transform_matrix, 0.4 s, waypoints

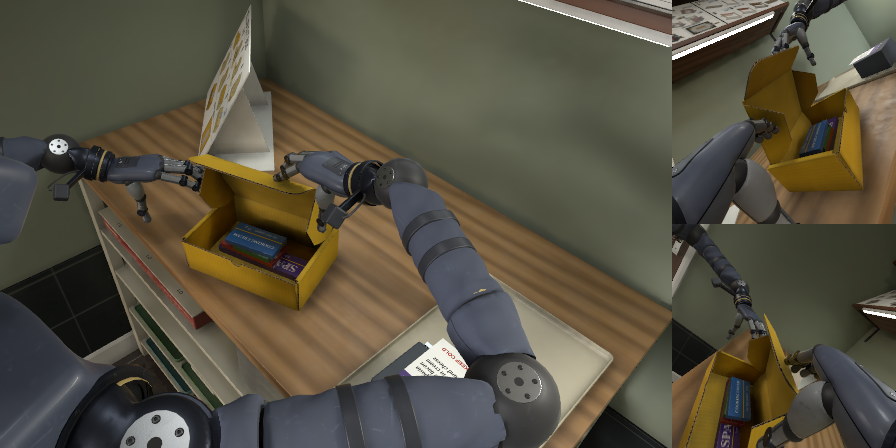R 531 -111 1100, 14 44 -89, 28 84 46, 96, tips 15 -8 124, 21 105 124, 4 102 126, -13 102 122, -28 101 104. L 523 169 990, 25 -46 -85, -41 74 -53, 96, tips 15 24 116, 21 -118 117, 4 -119 118, -12 -119 114, -28 -114 95. Base. Camera -72 -450 1653, 69 31 -66, 44 -90 3
right matrix: -0.950 0.276 0.142 0.531 0.311 0.844 0.437 -0.111 0.001 0.460 -0.888 1.100; gripper: 0.096; thumb: 0.015 -0.008 0.124; index: 0.021 0.105 0.124; middle: 0.004 0.102 0.126; ring: -0.013 0.102 0.122; little: -0.028 0.101 0.104
left matrix: -0.876 -0.410 0.253 0.523 -0.482 0.744 -0.464 0.169 0.002 -0.528 -0.849 0.990; gripper: 0.096; thumb: 0.015 0.024 0.116; index: 0.021 -0.118 0.117; middle: 0.004 -0.119 0.118; ring: -0.012 -0.119 0.114; little: -0.028 -0.114 0.095
base: 0.000 0.000 0.000

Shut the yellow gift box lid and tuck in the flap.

right matrix: -0.982 0.156 0.102 0.543 0.186 0.811 0.555 -0.107 0.004 0.564 -0.826 1.094; gripper: 0.092; index: 0.021 0.097 0.126; middle: 0.004 0.101 0.126
left matrix: -0.875 -0.415 0.247 0.525 -0.483 0.750 -0.452 0.169 0.003 -0.515 -0.857 0.990; index: 0.020 -0.118 0.117; middle: 0.004 -0.118 0.118; ring: -0.012 -0.120 0.113; little: -0.028 -0.115 0.094
